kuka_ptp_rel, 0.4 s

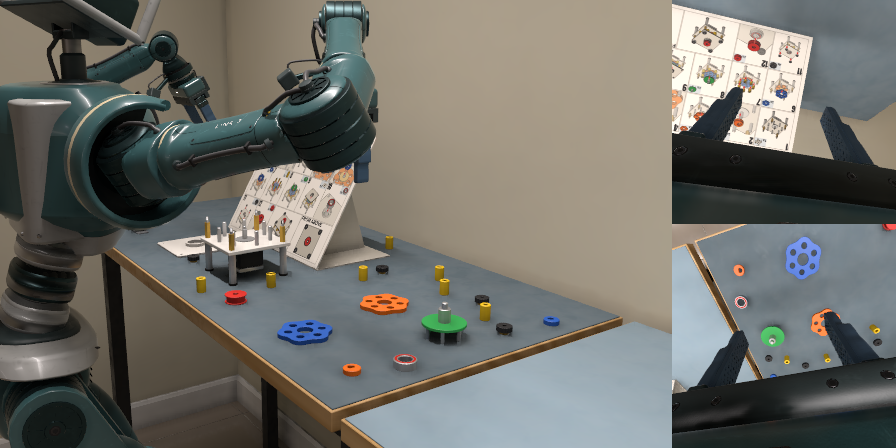R joints 122 68 -89 119 -63 110 -122, 335 -286 274, 0 0 -100, 3 100 1, 84. L joints 100 86 -71 112 91 -92 25, 426 417 263, 45 -3 -89, 4 100 -2, 86. Torso joints 385. Base. Camera -260 -1168 455, 53 81 -24, 83 -55 0

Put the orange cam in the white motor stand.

R: PTP_REL {A1 -5.37, A2 12.36, A3 -1.77, A4 6.28, A5 -7.52, A6 -2.35, A7 -6.57}
R: GRIP(70.7)
L: PTP_REL {A1 -2.90, A2 4.47, A3 -0.82, A4 -5.36, A5 1.50, A6 -7.23, A7 -5.57}
L: GRIP(74.7)
